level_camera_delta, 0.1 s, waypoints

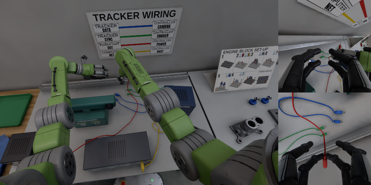R -70 669 566, -2 97 26, -96 -9 26, 59, tips 18 -38 147, 18 38 147, -18 9 143, -18 -8 143. L -214 624 578, 67 64 38, 73 -66 -17, 20, tips 18 18 146, 18 -18 147, -18 -18 146, -18 18 146. Base. Head -6 55. Camera 1668, 0 82 57, 100 0 0

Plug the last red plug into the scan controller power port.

R504500500500500500501t500500500i500500500m500484493r500515492 L504499500500500501499t500500500i500501500m500499500r500501500 B503513524 E498495
